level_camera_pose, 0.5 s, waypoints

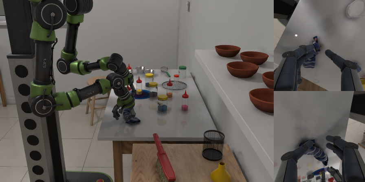R -80 684 1339, -18 93 33, -95 -25 17, 34, tips 0 -26 146, 12 25 146, -12 25 147. L -64 652 1502, 1 99 -12, 81 6 59, 30, tips 0 24 145, 12 -22 146, -12 -23 147. Base. Camera 728, 0 37 93, 100 1 0
R480671585482593533405475517034t500500500i500500500m500500500 L484663625501599488581506559030t500500500i500500500m500500500 B500500500

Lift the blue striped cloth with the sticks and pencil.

R479672587478592533404473511031t500501500i500498500m500498500 L482664625500600496572503570028t500499500i500499500m500501500
